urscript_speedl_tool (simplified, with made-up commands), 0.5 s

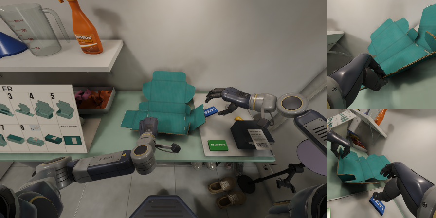R 221 413 375, -37 88 30, -68 -47 56, 62, tips 15 9 124, 21 85 125, 4 85 125, -12 86 121, -27 88 109. L -45 525 338, 0 89 45, 0 45 -89, 0, tips 15 -24 124, 19 -35 119, 5 -39 121, -12 -46 122, -27 -52 108. Base. Head 0 49. Camera 561, 0 75 66, 100 0 0

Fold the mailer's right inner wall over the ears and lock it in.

right: speedl(in_tool([-0.001, -0.001, 0.000, 0.00, 0.00, 0.00]), a=5)
right: rq_move(92)
right: set_thumb([0.000, 0.000, 0.000])
right: set_index([0.000, 0.000, 0.000])
right: set_middle([0.000, 0.000, 0.000])
right: set_ring([0.000, 0.000, 0.000])
right: set_little([0.000, 0.000, 0.000])
left: speedl(in_tool([0.001, 0.000, 0.000, 0.00, 0.00, 0.00]), a=5)
left: rq_move(255)
left: set_thumb([0.000, 0.000, 0.000])
left: set_index([0.000, 0.003, -0.003])
left: set_middle([0.000, 0.000, 0.000])
left: set_ring([0.000, 0.000, 0.000])
left: set_little([0.000, 0.000, 0.000])
set_base([0.175, -0.087, 0.010])
set_head([0.00, 0.00])
